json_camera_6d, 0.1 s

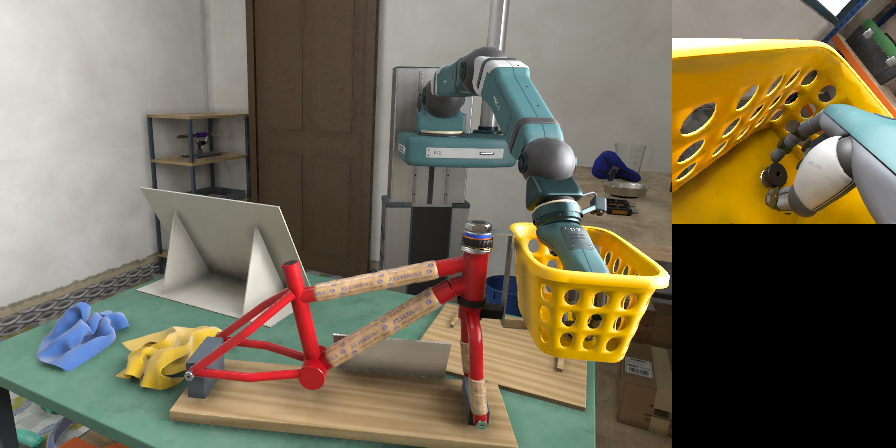R 330 138 666, -2 97 26, 3 26 -97, 14, tips 7 26 124, 24 66 125, 7 44 70. Base. Camera 1234, 2 -97 -26
{"arm": {"position": [0.330, 0.138, 0.666], "rotation": [0.999, 0.009, 0.034, 0.030, 0.258, -0.966], "gripper": 0.014, "thumb": [0.007, 0.026, 0.124], "index": [0.024, 0.066, 0.125], "middle": [0.007, 0.044, 0.070]}, "base": [0.000, 0.000, 0.000]}

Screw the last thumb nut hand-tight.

{"arm": {"position": [0.330, 0.138, 0.666], "rotation": [0.999, 0.007, 0.035, 0.032, 0.258, -0.966], "gripper": 0.003, "thumb": [0.001, 0.035, 0.124], "index": [0.030, 0.057, 0.125], "middle": [0.007, 0.044, 0.070]}, "base": [0.000, 0.000, 0.000]}
